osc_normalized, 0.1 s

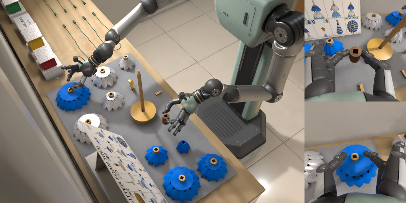R 855 -318 113, 86 -9 -50, -10 -99 0, 41, tips 0 -31 145, 23 95 135, 0 29 146, -23 98 133. L 586 127 134, 83 -25 -50, -29 -96 0, 25, tips 0 23 144, 23 -79 144, 0 -20 146, -23 -82 144. Base. Camera 1007 752 1236, -30 -53 -80, -84 54 -5

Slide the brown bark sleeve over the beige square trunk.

[0.000, 0.000, 0.000, 0.000, 0.000, 0.000, 0.33, 0.000, 0.000, 0.000, 0.000, 0.000, 0.000, 0.000, 0.000, 0.000, 0.000, 0.000, 0.000, 0.004, 0.001, 0.035, -0.002, -0.006, -0.083, 0.84, 0.000, 0.000, 0.000, 0.000, 0.000, 0.000, 0.000, 0.000, 0.000, 0.000, 0.000, 0.000, 0.000, 0.000, 0.000]
